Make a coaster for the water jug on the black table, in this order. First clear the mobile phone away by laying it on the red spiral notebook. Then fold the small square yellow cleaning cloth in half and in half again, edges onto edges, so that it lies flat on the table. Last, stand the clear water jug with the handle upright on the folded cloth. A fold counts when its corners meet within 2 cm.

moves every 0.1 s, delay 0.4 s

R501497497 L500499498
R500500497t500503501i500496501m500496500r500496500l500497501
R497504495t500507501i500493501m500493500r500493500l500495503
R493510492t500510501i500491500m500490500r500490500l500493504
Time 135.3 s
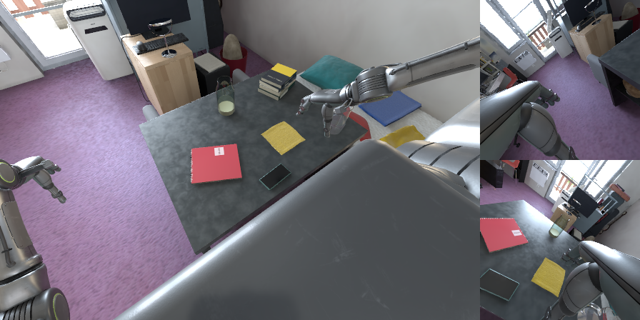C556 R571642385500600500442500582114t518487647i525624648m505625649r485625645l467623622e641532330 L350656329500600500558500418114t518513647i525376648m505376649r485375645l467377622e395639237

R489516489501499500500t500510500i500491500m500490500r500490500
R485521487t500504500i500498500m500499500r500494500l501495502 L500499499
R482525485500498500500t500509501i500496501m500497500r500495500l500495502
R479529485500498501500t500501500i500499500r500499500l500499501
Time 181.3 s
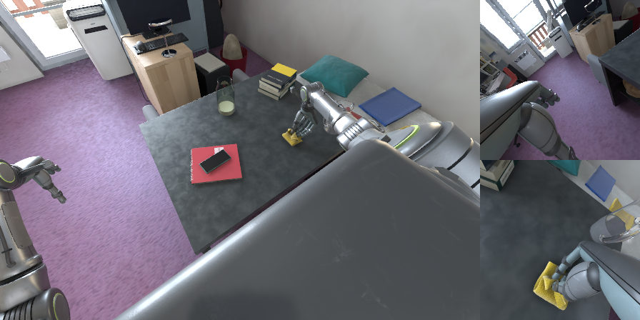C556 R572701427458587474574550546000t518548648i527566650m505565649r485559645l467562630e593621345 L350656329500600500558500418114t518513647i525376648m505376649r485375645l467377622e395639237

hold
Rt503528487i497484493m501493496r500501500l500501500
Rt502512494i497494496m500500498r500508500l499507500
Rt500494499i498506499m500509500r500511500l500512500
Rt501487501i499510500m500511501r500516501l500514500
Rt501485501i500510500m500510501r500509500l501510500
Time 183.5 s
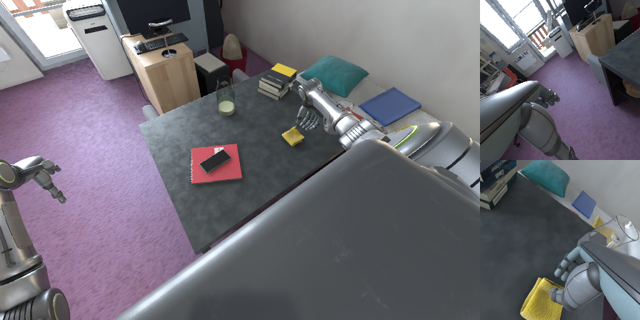C556 R580694433475596485581529550025t518534648i525577649m505577649r485577645l468579630e595621344 L350656329500600500558500418114t518513647i525376648m505376649r485375645l467377622e395639237

hold
hold
hold
R504504492499497502500
R508512487498494504500
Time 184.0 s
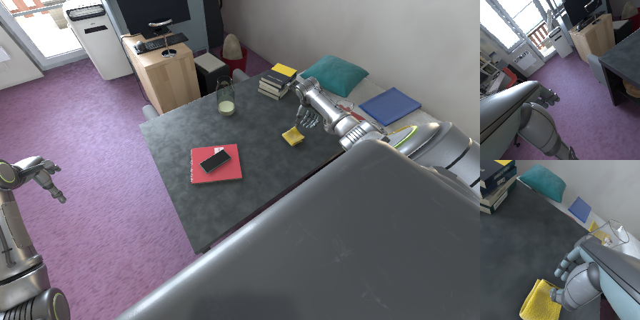C556 R580692433479597487582525551025t518534648i525577649m505577649r485577645l468579630e595622343 L350656329500600500558500418114t518513647i525376648m505376649r485375645l467377622e395639237

R511521484497492505500
R510526484497493506500
R507526488498495504500
R503523493499497502500
R500517496
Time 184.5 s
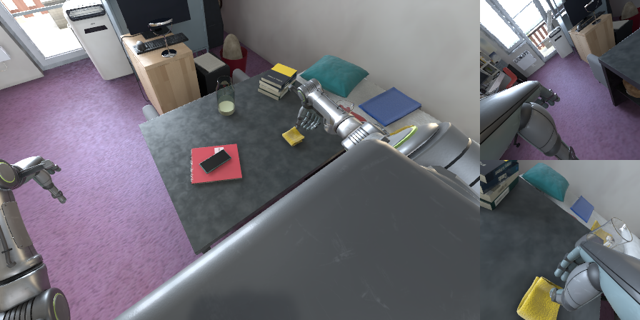C556 R581695431477596484580527554025t518534648i525577649m505577649r485577645l468579630e597622342 L351656329500600500558500418114t518513647i525376648m505376649r485375645l467377622e395639237

R499511497
R497504497501500498500
R495500496502500497500
R493497494505500495500
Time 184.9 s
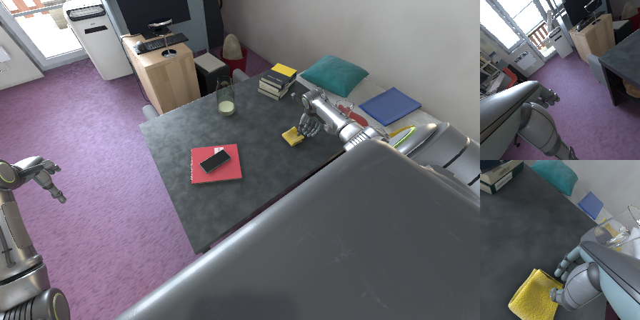C556 R583703427474595480575532557025t518534648i525577649m505577649r485577645l468579630e598623340 L350656329500600500558500418114t518513647i525376648m505376649r485375645l467377622e395639237

R492496493506500492500
R492495492508500491500
R491494493508500490500
R493496494506500493500t499500500
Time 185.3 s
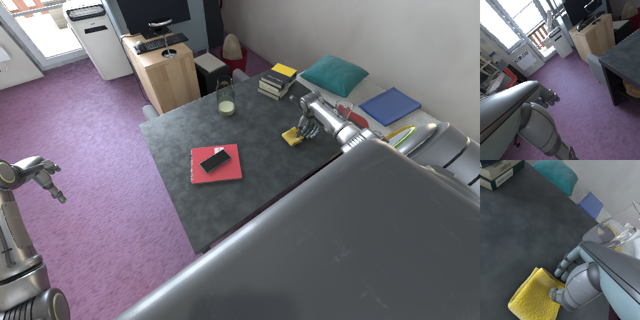C556 R582705427476595481576530558025t518535648i525577649m505577649r485577645l468579630e596625339 L350656329500600500558500418114t518513647i525376648m505376649r485375645l467377622e395639237

hold
hold
hold
hold
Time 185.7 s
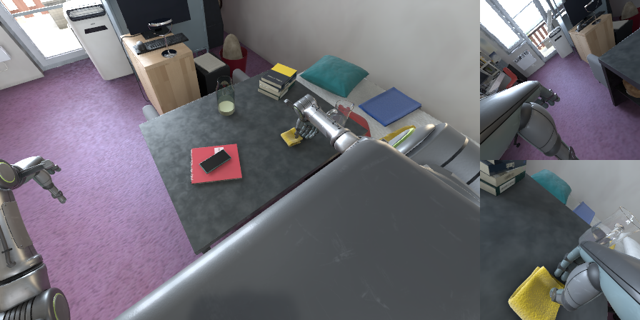C556 R580704425486598489578518560025t518535648i525577649m505577649r485577645l468579630e596629335 L350656329500600500558500418114t518513647i525376648m505376649r485375645l467377622e395639237

hold
R501496500498502502500t501500500
R502494501496504505500
R504495504492506511500
R506499505489507516500
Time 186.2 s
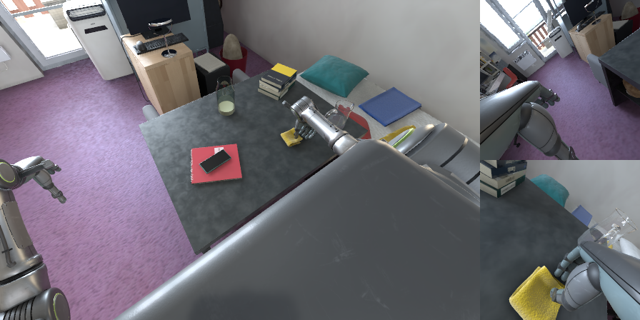C556 R579704425488599491579515560024t517535648i525577649m505577649r485577645l468579630e596631333 L350656329500600500558500418114t518513647i525376648m505376649r485375645l467377622e395639237

R508503505487506519500
R506504504488504519500
R504503502491502514500
R500500499495501509500
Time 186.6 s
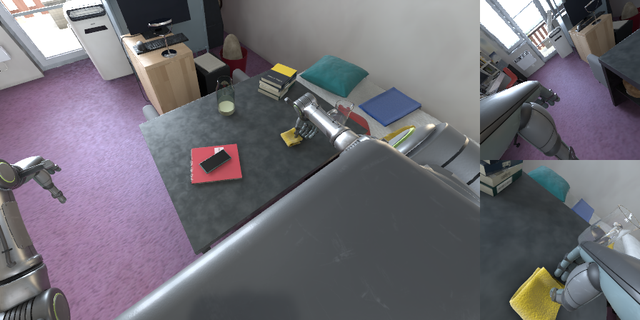C556 R580703426480597486580524555024t518535648i525577649m505577649r485577645l468579630e596628336 L350656329500600500558500418114t518513647i525376648m505376649r485375645l467377622e395639237

R498498497
R496497496
R496497495
R495496495
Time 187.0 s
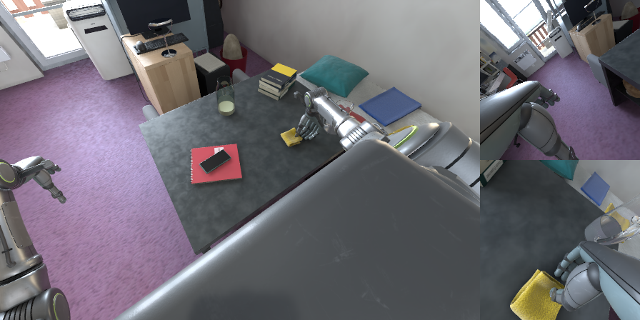C556 R581705426462589475575546547024t518535648i525577649m505577649r485577645l468579630e595622343 L350656329500600500558500418114t518513647i525376648m505376649r485375645l467377622e395639237

R495496495
R495495496
R495495496
R495494496
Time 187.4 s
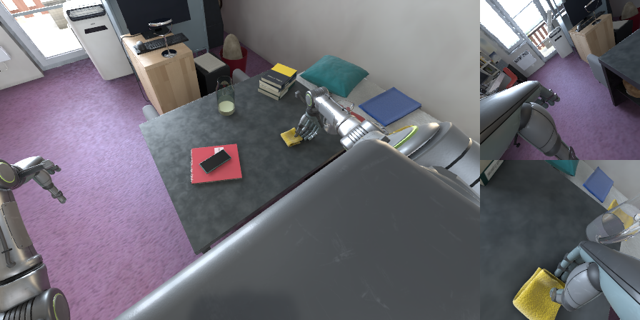C556 R580705426460588475574548547024t518535648i525577649m505577649r485577645l468579630e596621343 L350656329500600500558500418114t518513647i525376648m505376649r485375645l467377622e395639237

hold
hold
hold
hold
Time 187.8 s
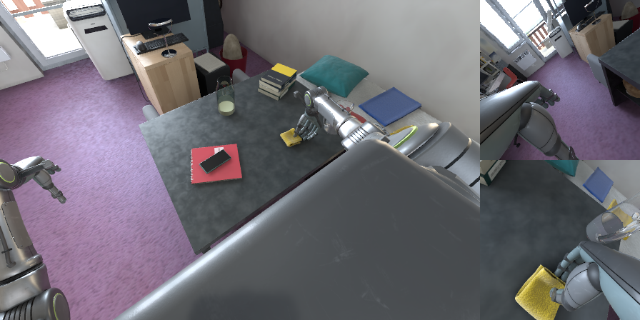C556 R578703425460588475574548547024t518535648i525577649m505577649r485577645l468579630e596622342 L350656329500600500558500418114t518513647i525376648m505376649r485375645l467377622e395639237

R498498497
R497497497
R499497498
R502496500
R504493502502500498500
R503487503504500494500
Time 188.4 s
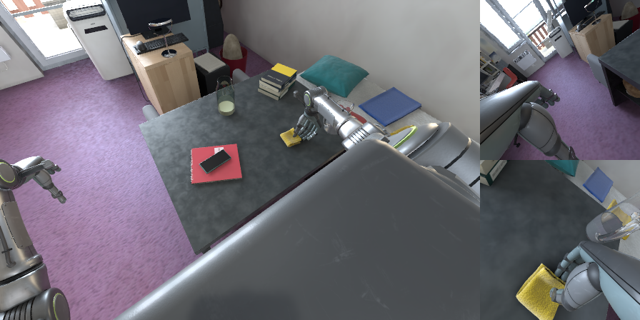C556 R577703424460588475574548547024t518535648i525577649m505577649r485577645l468579630e597622342 L350656329500600500558500418114t518513647i525376648m505376649r485375645l467377622e395639237

R498479502508500487500
R490471503511501481500
R477472506514503477500
R467477510515506475500
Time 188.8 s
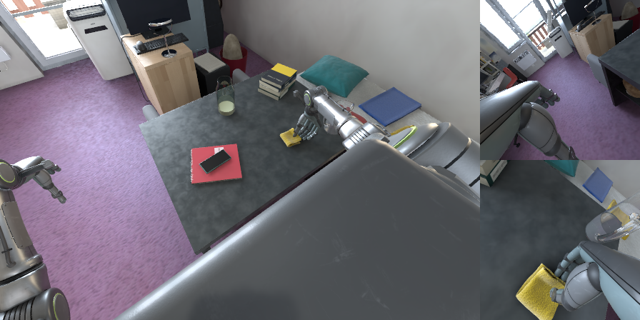C556 R577702425460588475575547547024t518535648i525577649m505577649r485577645l468579630e597622342 L350656329500600500558500418114t518513647i525376648m505376649r485375645l467377622e395639237

R464484511514507477500
R467489510512506481500
R478493506507504487500
R488496502504502493500
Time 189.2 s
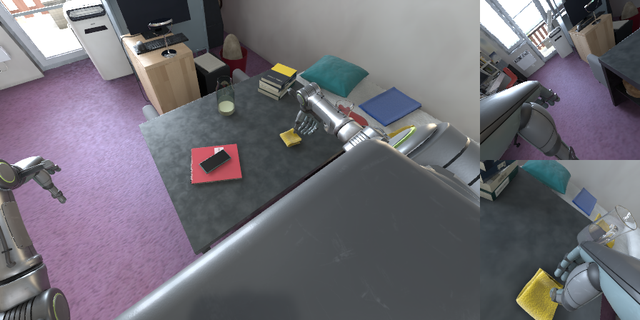C556 R576695426476596485582528550024t518535648i525577649m505577649r485577645l468579630e596625339 L350656329500600500558500418114t518513647i525376648m505376649r485375645l467377622e395639237

R496497500
hold
hold
hold
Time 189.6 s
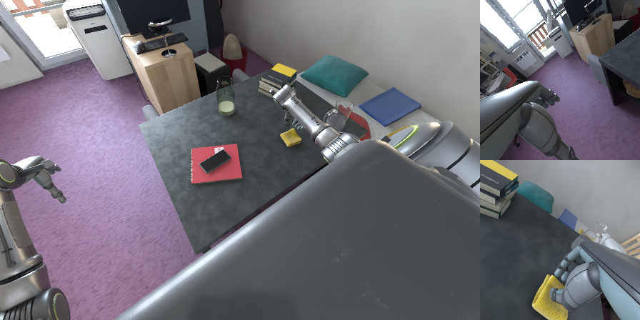C556 R568692430497600499588503547024t518535648i525577649m505577649r485577645l468579630e583631339 L351656329500600499558500418114t518513647i525376648m505376649r485375645l467377622e396639237

hold
hold
R509501496497501507500
R520503493493502515500
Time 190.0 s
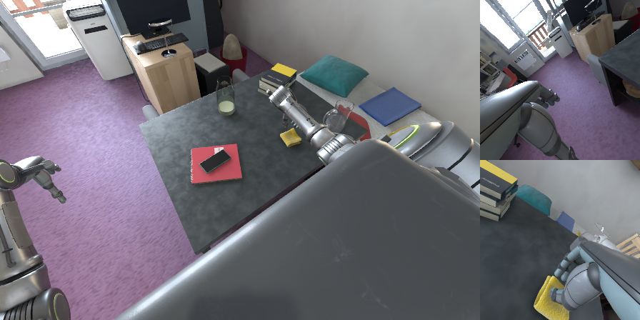C556 R566691431500600500589500546024t518535648i525577649m505577649r485577645l468579630e580632340 L351656329500600500558500418114t518513647i525376648m505376649r485375645l467377622e395639237

R531505490489503522500
R535506489487503526500
R535509489487503526500
R531512490489503524500
R522517493493503517500
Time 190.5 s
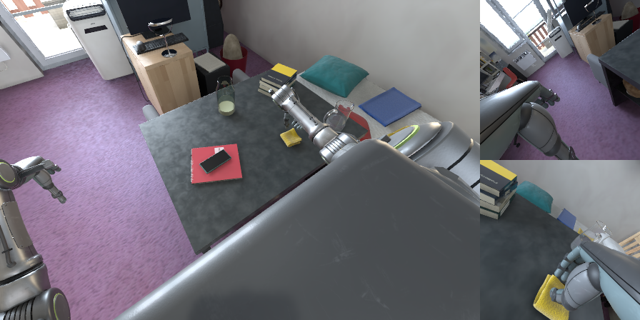C556 R569692430494600497589506545024t518535648i525577649m505577649r485577645l468579630e584631340 L351656329500600500558500418114t518513647i525376648m505376649r485375645l467377622e396639237

R512521495496502510500
R505521497
R501518498
R499512498
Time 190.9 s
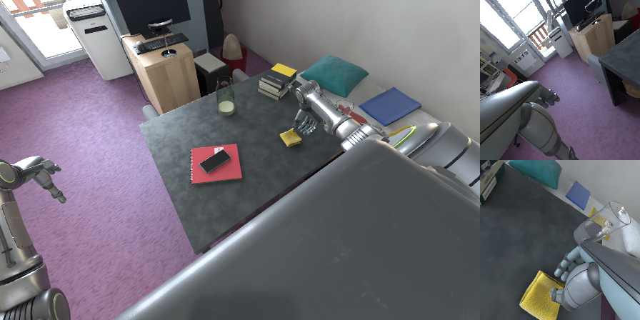C556 R577696426467593484584537540024t518535648i525577649m505577649r485577645l468579630e597622342 L350656329500600500558500418114t518513647i525376648m505376649r485375645l467377622e395639237

R497507497
R496502496
R495500496
R495499496
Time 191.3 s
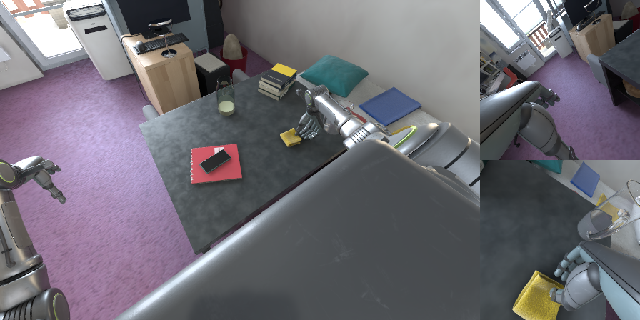C556 R580703425459589481581546537024t518535648i525577649m505577649r485577645l468579630e597621342 L350656329500600500558500418114t518513647i525376648m505376649r485375645l467377622e395639237

R495498496
R495498496
R495498496
R496498497
